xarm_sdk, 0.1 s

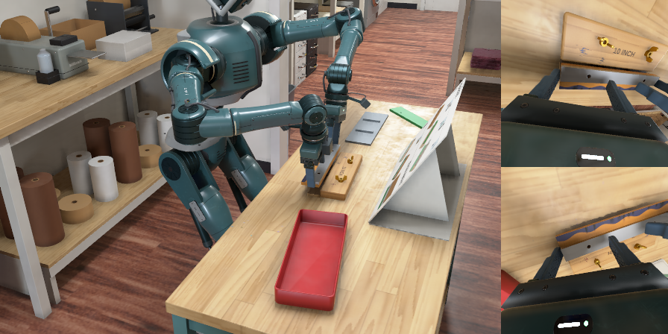R 465 -232 60, -5 28 -96, -14 95 29, 86. L 437 -61 60, 4 -28 -96, 15 -95 28, 87. Base. Camera 991 -1451 760, -46 76 -46, 86 50 -3
right.set_servo_cartesian([464.7, -232.3, 60.2, 163.3, -0.3, -171.3])
right.set_gripper_position(667)
left.set_servo_cartesian([437.2, -61.3, 59.8, 163.5, 0.2, 9.2])
left.set_gripper_position(672)
base.move(0.0, 0.0, 0.0)

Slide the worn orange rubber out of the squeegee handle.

right.set_servo_cartesian([463.1, -226.2, 66.4, 161.9, -0.2, -170.9])
right.set_gripper_position(655)
left.set_servo_cartesian([437.8, -66.9, 68.0, 162.0, 0.0, 9.0])
left.set_gripper_position(659)
base.move(-0.1, 0.0, 0.0)
